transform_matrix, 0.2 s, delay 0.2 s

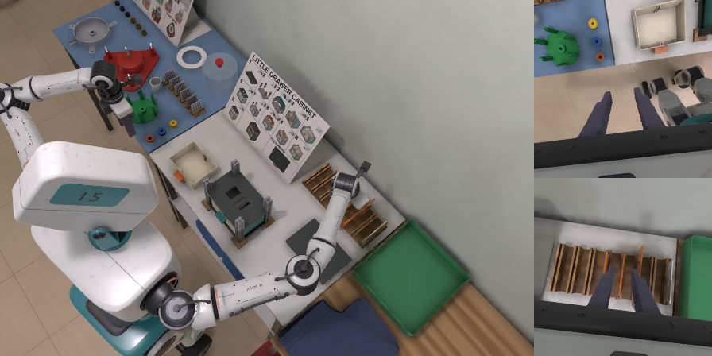R 714 -363 123, 43 -8 -90, -19 -98 0, 32. L 349 339 247, 0 0 -100, -18 -98 0, 44. Base. Camera 30 -464 1402, 37 26 -89, 65 -76 5
right matrix: 0.884 -0.188 0.428 0.714 -0.170 -0.982 -0.080 -0.363 0.435 -0.002 -0.900 0.123; gripper: 0.032
left matrix: 0.983 -0.182 0.003 0.349 -0.182 -0.983 0.004 0.339 0.002 -0.005 -1.000 0.247; gripper: 0.044
base: 0.000 0.000 0.000

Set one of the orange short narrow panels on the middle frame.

right matrix: 0.876 -0.188 0.445 0.721 -0.168 -0.982 -0.084 -0.365 0.453 -0.001 -0.891 0.098
left matrix: 0.983 -0.182 0.002 0.349 -0.182 -0.983 0.004 0.339 0.002 -0.004 -1.000 0.247
